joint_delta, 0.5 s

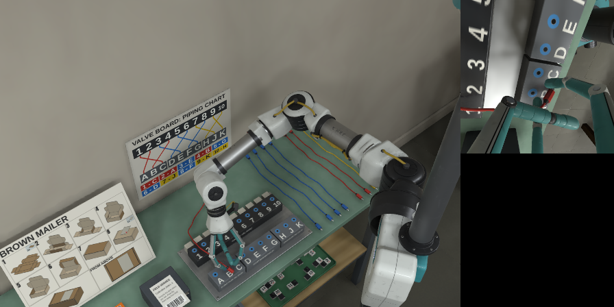R joints 88 38 -112 87 -70 66 90, 472 -72 67, -24 25 -94, -62 71 34, 49, tips 0 53 154, 17 10 200, -17 10 200. Torso joints 405. Base. Camera 153 752 1565, 23 -63 -74, -95 -32 -2

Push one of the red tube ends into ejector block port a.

R493499506492508504467501t500500500i500500500m499500500 B500500500
